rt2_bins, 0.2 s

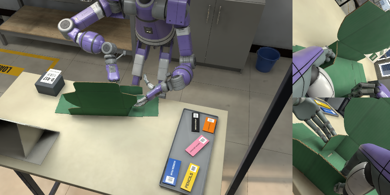R 470 -62 859, 13 6 -99, 90 42 14, 0, tips 16 40 123, 20 53 125, 4 51 124, -12 48 121. L 484 58 902, -20 -98 -5, -89 17 42, 96, tips 15 36 106, 22 -129 107, 4 -130 108, -13 -131 104. Base. Camera 1414 398 1916, -64 -20 -74, -28 96 -2

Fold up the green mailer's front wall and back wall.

0 128 128 128 128 128 128 255 128 128 128 128 128 128 128 128 128 128 128 128 130 119 128 127 129 130 0 128 128 128 127 127 128 128 128 128 128 128 128 128 128 128
